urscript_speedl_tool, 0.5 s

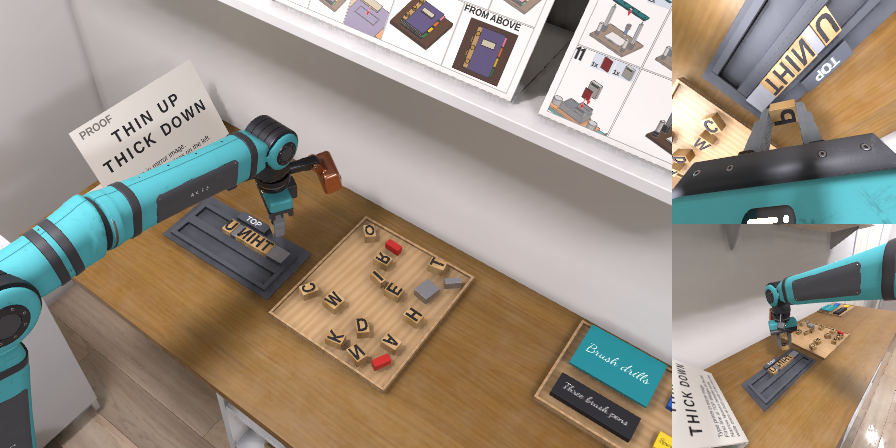R -120 1058 944, -1 100 0, -35 0 94, 33. Base. Camera 1137, 0 75 67, 100 -1 0

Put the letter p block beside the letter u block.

speedl(in_tool([0.085, 0.070, 0.000, 0.00, 0.00, 0.91]), a=5)
rq_move(189)
set_base([0.000, 0.000, 0.000])
